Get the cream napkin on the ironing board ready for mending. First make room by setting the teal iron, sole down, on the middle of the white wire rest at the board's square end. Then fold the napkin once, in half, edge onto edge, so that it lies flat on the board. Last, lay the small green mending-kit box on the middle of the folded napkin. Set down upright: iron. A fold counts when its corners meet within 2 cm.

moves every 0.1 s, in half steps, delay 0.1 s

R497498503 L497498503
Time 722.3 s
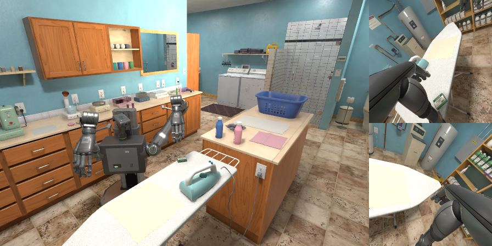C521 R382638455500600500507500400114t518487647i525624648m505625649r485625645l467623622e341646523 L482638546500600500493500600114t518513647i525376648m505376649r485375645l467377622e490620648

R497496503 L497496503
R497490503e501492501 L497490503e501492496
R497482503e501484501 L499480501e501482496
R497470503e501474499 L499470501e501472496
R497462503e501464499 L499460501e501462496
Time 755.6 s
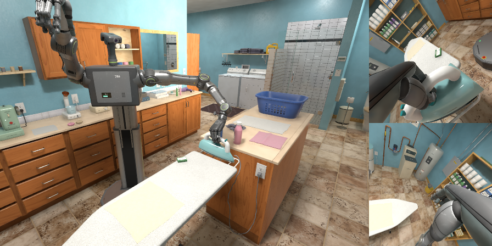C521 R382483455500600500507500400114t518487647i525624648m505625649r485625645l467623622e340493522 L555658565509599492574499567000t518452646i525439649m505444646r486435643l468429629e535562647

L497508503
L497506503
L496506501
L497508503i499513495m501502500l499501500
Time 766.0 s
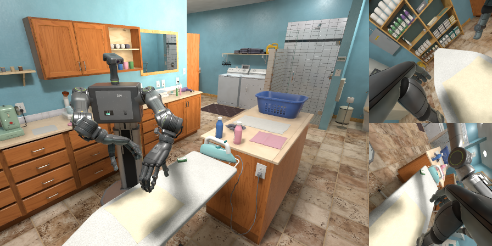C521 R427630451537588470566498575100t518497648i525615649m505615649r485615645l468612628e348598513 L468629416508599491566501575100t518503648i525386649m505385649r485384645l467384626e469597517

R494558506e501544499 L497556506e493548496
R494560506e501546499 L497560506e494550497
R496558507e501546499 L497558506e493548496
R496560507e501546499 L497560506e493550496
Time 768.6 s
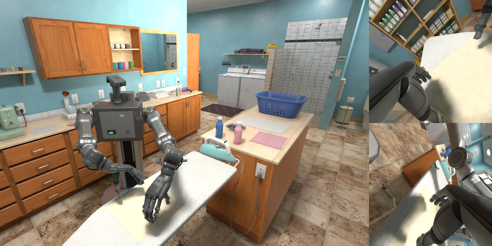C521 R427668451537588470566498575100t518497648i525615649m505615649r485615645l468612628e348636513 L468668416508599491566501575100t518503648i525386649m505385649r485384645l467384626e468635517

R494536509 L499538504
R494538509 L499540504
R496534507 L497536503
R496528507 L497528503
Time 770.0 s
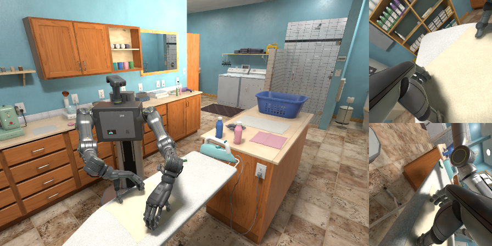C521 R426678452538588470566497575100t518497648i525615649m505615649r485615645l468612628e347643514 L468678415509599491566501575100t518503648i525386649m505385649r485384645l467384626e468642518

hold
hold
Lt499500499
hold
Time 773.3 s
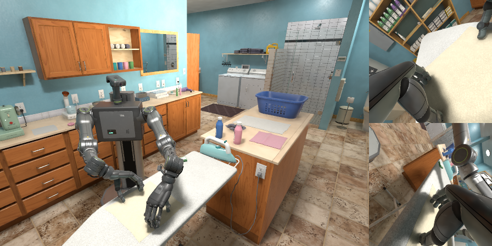C521 R427679452538587470565497576083t515505648i523610648m505601649r485602645l468596630e348642514 L468678415509599490566501575084t517497648i525392649m505399649r485397645l467396630e468641518

Rt503512500i502486501m500489500r500489500l500493500 Lt501486500i500514500m500511500r500511500l500510500
Rt502511500i502487500m500489500r500489500l500490500 Lt501486501i500514501m500511500r500511500l500510500
Rt502510500i502488500m500489500r500489500l500489500 Lt501487500i500513500m500511500r500511500l500511500
Rt502511500i502488500m500489500r500489500l500490500 Lt502488500i500512500m500511500r500511500l500511500
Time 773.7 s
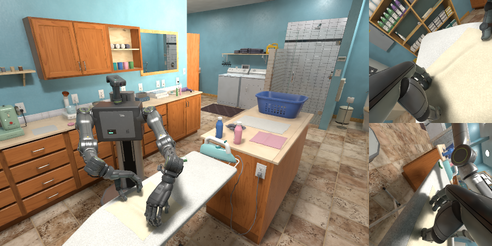C521 R427678452539587471565496576061t515517648i523603649m505587649r485588645l467587630e348642514 L468678415509599490566502575062t516487648i525401649m505413649r485412645l468409630e468641518

Rt502511500i502487500m500493500r500494500l500496500 Lt502489500i500512500m500507500r500507500l500511500
Rt503511500m500495500r500495500l500497500 Lt502488500i500512500m500505500r500505500l500505500
Rt502511500m500496500r500496500 L500516503t501488500i501504500m500504500r500504500l500504500
Rt502506500i502488500 Lt501488500i501499500
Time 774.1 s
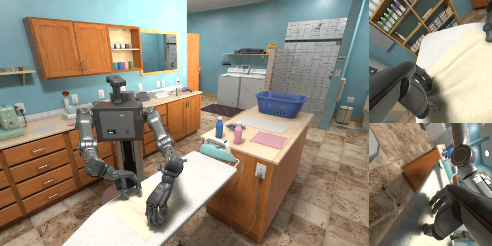C521 R427678452539587471565496576043t516528648i523600649m505578649r485579645l467580630e348642514 L468678415509599490566502575044t517477648i524409650m505422649r485421645l468420630e468641518

Rt502505500i502488500 Lt501497500i500503500m500501500r500501500l500501500
Rt502504500 Lt501491498i500509499m500502499r500501500
Ri502488500 Lt502485496i500514498m500504498r500501500l500501500
Lt502483496i500514498m500505499
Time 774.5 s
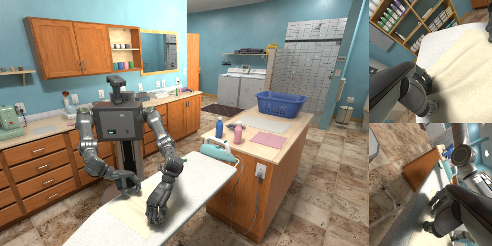C521 R427678453539587471565496576035t516533648i524597649m505575649r485576645l467579630e348642514 L468678415509599490566502575035t518470648i525409649m505425649r485424645l468421630e468640518

Lr500501500
Lt500495499i500510499m500503500r500502500l500502500
R493514499 L504514507t500497500i500510499m500503500r500503500l500503500
Ri501489500 Lt500497500i500510499
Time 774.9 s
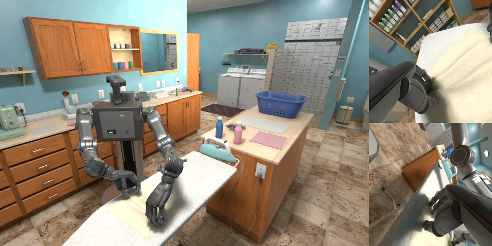C521 R427678452539587471565496576034t517534648i524596650m505575649r485576645l467579630e348642514 L467678415508599489566503575016t519457644i524416649m505430648r485426645l468423630e468641518

Ri501488500 Lt500496500i500510499m500503500r500503500l500503500
Lm500504499r500503500l500503500
R494514497 Lt500499500r500503500l500503500
Ri502488499 Lt499502501i500505499m500503500r500503500l500503500
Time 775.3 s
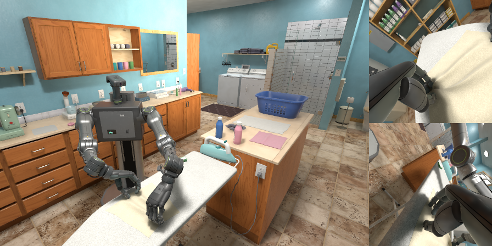C521 R427678453539587471565495576033t517535648i523595650m505575649r485576645l467579630e348642514 L468678415508599489566503575009t519454645i524421649m505433648r485429645l468427630e468641518

Ri502487499 Lt499504501m500502500r500503500
Ri502487499 Lt499505502i501503500m500501501l500502500
Ri502486499 Lt499505501
Li501502500r500501500
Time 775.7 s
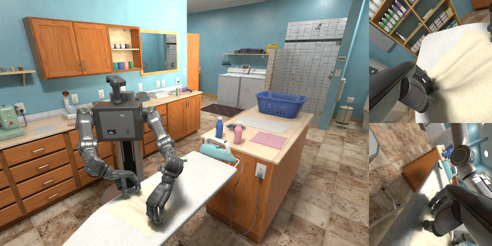C521 R427678452539587471565495576032t517535648i523593650m505575649r485576645l467579630e348642514 L468678415508599489566503575013t518459647i525421649m505435649r485432645l468430630e468641518

Ri502485499 Lt500502501r500501500l499501500
Ri501485499 Lt500502501
Rt500503499i501495499m500499500l500499500 L501516507
Rt501510498i501493498m500496499r500499500 Lt500502501l500501500
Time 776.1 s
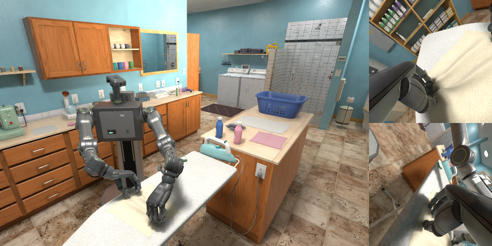C521 R427678453539587471565495576029t518535648i524588650m505575649r485576645l467579630e348642514 L468678415508599489566503575016t518461647i525421649m505435649r485433645l467431630e468641518

Rt501515496i501491498m500495499l500498500
Rt501514496i502488498m500496498l500499500
Rm500498499 Li500503500r500501500
Rt500502499 L500516506
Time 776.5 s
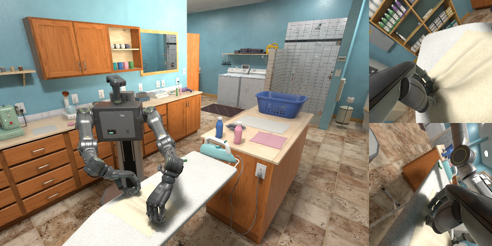C521 R427678452539587471565496576011t519550644i523587649m505570648r485575645l467577630e348642514 L468678415508599489566503575015t518461648i525421649m505435649r485434645l467432630e468641518

Rt500499500i501492499r500499500
Rt500497501i501493499
Rt500497501
Rt500497501i501494499
Rt500498501m500501501
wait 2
Rl500499500
Ri502494500
Rt500499501
hold
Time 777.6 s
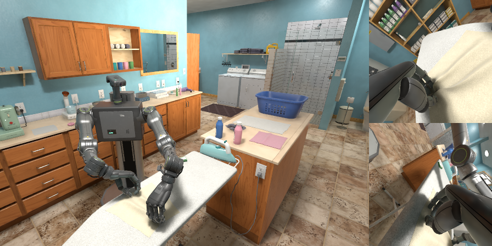C521 R427678452539587471565496576014t519547645i523587649m505571648r485574645l467576630e348642514 L468678415508599489566503575015t518461648i525421649m505435649r485434645l467432630e468641518

hold
Rt499489502i501492501m500505501r500502500l500502500
Ri501490501
Ri501487500
Ri501483498m500501500
Ri502482497
